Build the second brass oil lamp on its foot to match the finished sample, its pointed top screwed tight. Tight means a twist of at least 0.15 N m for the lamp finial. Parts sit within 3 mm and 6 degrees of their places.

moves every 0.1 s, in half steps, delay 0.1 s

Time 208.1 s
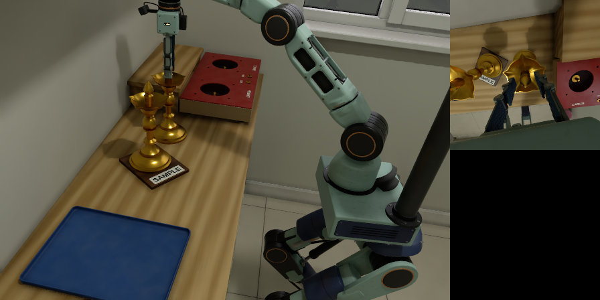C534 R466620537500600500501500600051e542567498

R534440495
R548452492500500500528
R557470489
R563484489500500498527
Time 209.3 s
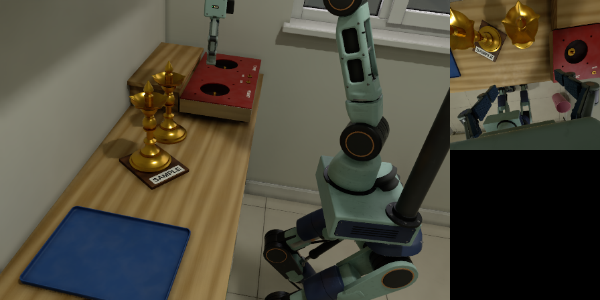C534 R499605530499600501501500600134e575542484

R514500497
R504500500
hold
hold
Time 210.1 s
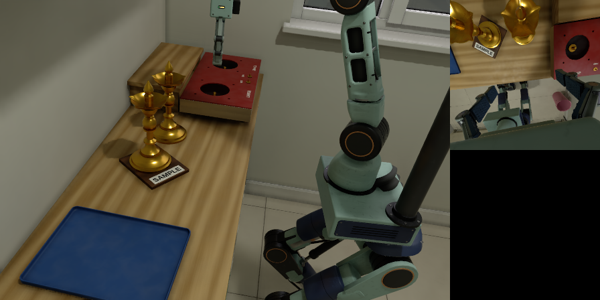C534 R504604529500600500501500600138e577541483

hold
hold
hold
hold
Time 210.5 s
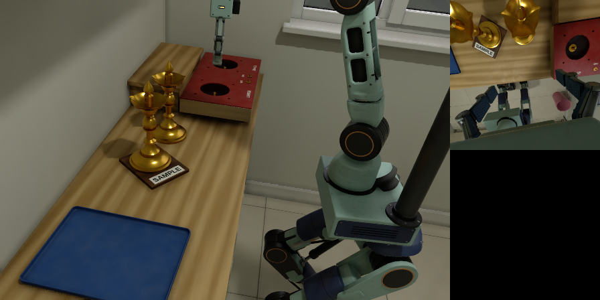C534 R504604529500600500501500600138e577541483

done
